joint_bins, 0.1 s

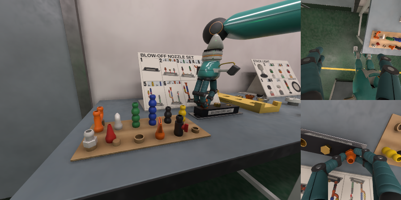R joints 85 84 -58 108 93 -88 -61, 484 -322 54, 0 0 -100, -27 96 0, 18, tips 0 -19 145, 12 14 146, -12 17 146. L joints 142 77 -83 92 -60 110 -40, 464 246 338, 0 0 -100, 0 -100 0, 126, tips 0 75 145, 12 -74 147, -12 -74 147. Torso joints 405. Base. Head -16 15. Camera 189 -25 162, 93 -26 -26, -27 -96 0

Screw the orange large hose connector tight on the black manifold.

128 128 128 129 127 129 169 6 128 128 128 128 128 128 128 128 128 128 128 128 128 128 128 128 255 128 128 128 128 128 128 128 128 128 128 128 128 128 128 128
